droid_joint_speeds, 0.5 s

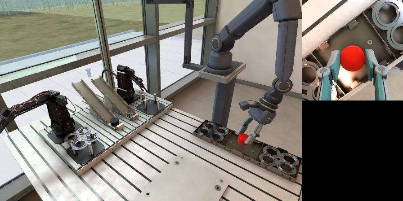R joints -63 44 -6 120 -49 27 140, 374 245 59, 33 -24 -91, -57 -82 0, 39. Camera 1016 365 571, -62 -59 -51, -66 75 -5

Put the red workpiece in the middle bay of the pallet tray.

[0.03, 0.10, 0.03, -0.02, -0.16, -0.04, 0.18, 0.99]
